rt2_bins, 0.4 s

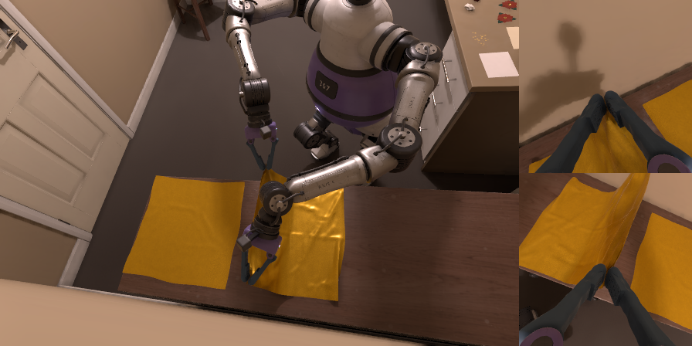R 583 184 975, 39 53 -76, 81 -59 0, 1. L 807 408 978, 75 35 -56, 48 -87 10, 1. Camera 754 577 1688, -17 -47 -87, -79 60 -17

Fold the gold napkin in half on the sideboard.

0 128 128 128 128 128 128 255 128 128 128 128 128 128 255
